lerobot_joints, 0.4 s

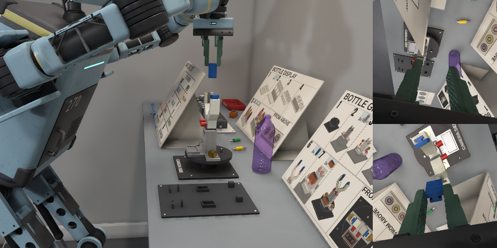R joints 141 7 -88 69 110 -104 -22, 515 -8 320, 3 -2 -100, -100 5 -3, 23. L joints 133 45 -69 89 114 -103 -24, 500 212 364, 7 -37 -93, 98 19 0, 33. Torso joints 416. Base. Camera 527 -1025 425, -8 96 -28, 100 9 3
{"right_j1.pos": 141.4, "right_j2.pos": 6.7, "right_j3.pos": -87.8, "right_j4.pos": 69.0, "right_j5.pos": 110.3, "right_j6.pos": -104.1, "right_j7.pos": -22.2, "right_grip.pos": 21, "left_j1.pos": 132.8, "left_j2.pos": 44.8, "left_j3.pos": -68.9, "left_j4.pos": 89.1, "left_j5.pos": 114.3, "left_j6.pos": -103.0, "left_j7.pos": -24.3, "left_grip.pos": 30, "t1.pos": 416.3, "forward.pos": 0.0, "left.pos": 0.0, "turn_left.pos": 0.0}

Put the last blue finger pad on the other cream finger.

{"right_j1.pos": 136.8, "right_j2.pos": 5.6, "right_j3.pos": -87.2, "right_j4.pos": 71.9, "right_j5.pos": 108.2, "right_j6.pos": -102.1, "right_j7.pos": -33.6, "right_grip.pos": 0, "left_j1.pos": 132.5, "left_j2.pos": 44.9, "left_j3.pos": -69.0, "left_j4.pos": 89.2, "left_j5.pos": 114.3, "left_j6.pos": -102.9, "left_j7.pos": -24.4, "left_grip.pos": 30, "t1.pos": 417.8, "forward.pos": 0.1, "left.pos": 0.1, "turn_left.pos": 0.0}
